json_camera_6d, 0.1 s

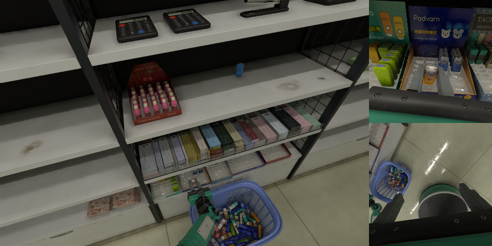R 692 35 453, 7 72 69, 88 29 -39, 110. L 45 309 955, -30 -48 83, 95 -15 26, 24. Camera 1234, -7 -72 -69
{"right": {"position": [0.692, 0.035, 0.453], "rotation": [0.477, -0.631, 0.612, 0.876, 0.288, -0.386], "gripper": 0.110}, "left": {"position": [0.045, 0.309, 0.955], "rotation": [0.003, -0.866, -0.500, 0.954, -0.147, 0.261], "gripper": 0.024}}

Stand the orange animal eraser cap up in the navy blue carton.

{"right": {"position": [0.692, 0.035, 0.453], "rotation": [0.477, -0.631, 0.612, 0.876, 0.289, -0.385], "gripper": 0.110}, "left": {"position": [0.046, 0.312, 0.960], "rotation": [0.014, -0.858, -0.514, 0.953, -0.144, 0.267], "gripper": 0.019}}
